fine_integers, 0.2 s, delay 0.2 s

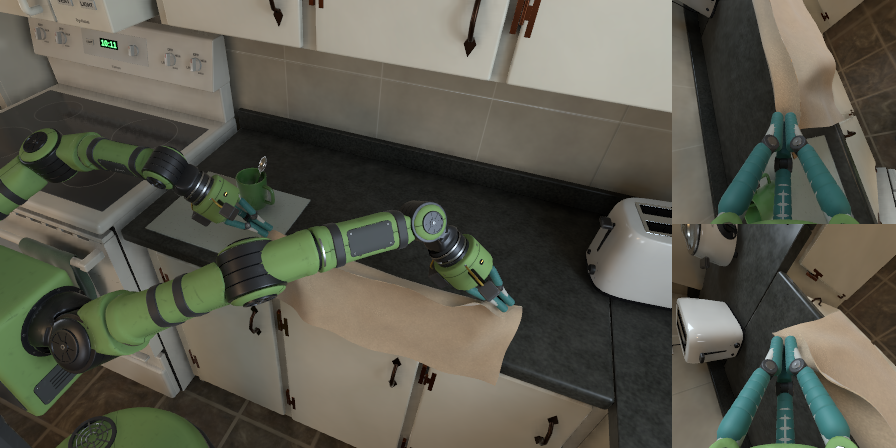R 417 -823 151, 12 -73 -68, -91 18 -36, 4. L 413 -338 152, 31 -66 -68, -93 -7 -36, 4. Camera -168 -734 774, 70 28 -66, 39 -92 2
41650,-82282,15123,14903,-21238,10283,438,41312,-33756,15222,18273,-19560,11132,362

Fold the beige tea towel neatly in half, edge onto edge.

49399,-81021,13344,16257,-19618,12030,140,50419,-32337,13403,18041,-19273,11731,151
